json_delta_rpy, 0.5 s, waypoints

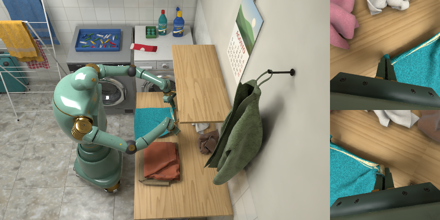R 668 -91 901, 33 29 -90, 65 -76 0, 3. L 669 144 901, 34 -28 -90, -62 -79 1, 3. Base. Camera 482 -1067 2450, 6 60 -80, 100 -6 3

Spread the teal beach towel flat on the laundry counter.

{"right": {"position": {"x": -36.6, "y": -10.0, "z": 42.6}, "rotation": {"roll": 3.6, "pitch": -4.8, "yaw": -0.5}, "grip": 0.00}, "left": {"position": {"x": -36.0, "y": 1.0, "z": 42.7}, "rotation": {"roll": -3.6, "pitch": -5.1, "yaw": 0.4}, "grip": 0.01}, "base": {"forward": 0.1, "left": -0.2, "turn_left": 0.0}}
